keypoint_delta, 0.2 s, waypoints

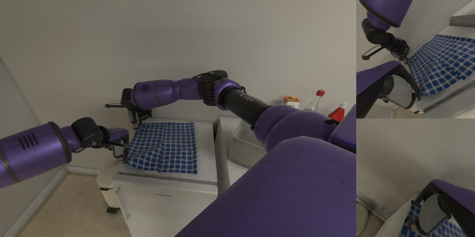R -277 704 928, -1 100 0, 7 0 100, 36, tips 26 38 218, 26 125 219, 11 76 123, -17 72 110, -37 69 100. L -285 667 593, 0 100 1, -6 1 -100, 0, tips 28 -70 215, 29 -95 217, 12 -79 109, -17 -75 98, -38 -73 89. Head -38 34. Camera 730, 1 57 82, 100 -1 0

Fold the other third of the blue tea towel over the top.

R501504497500501497500500506t500501500i500500501m500500504r500501504l500500503 L500500500500500500500500500t502476491i504522491m500500500r499500499l501500500 E500499
